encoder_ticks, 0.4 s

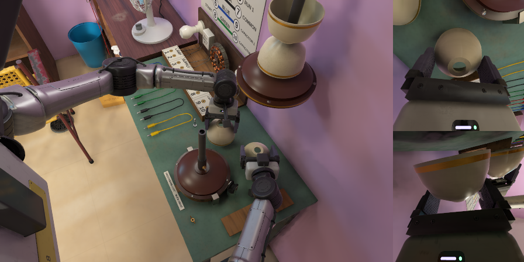R joints 49 9 -59 58 105 -26 114, 669 71 90, 43 86 -29, -90 44 -1, 89. L joints 63 31 -69 65 82 -86 86, 616 222 80, -13 -22 -97, -83 56 -2, 90. Torso joints 326. Base. Camera 309 -250 866, 23 52 -83, 90 -43 -2
2605,2148,1379,2708,3245,1747,3342,89,2769,2400,1258,2791,2977,1069,3022,90,326,0,0,2048

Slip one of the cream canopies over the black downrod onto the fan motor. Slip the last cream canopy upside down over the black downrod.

2606,2243,1366,2930,3222,1731,3348,79,2735,2508,1355,2903,3131,1041,2953,80,325,0,0,2048
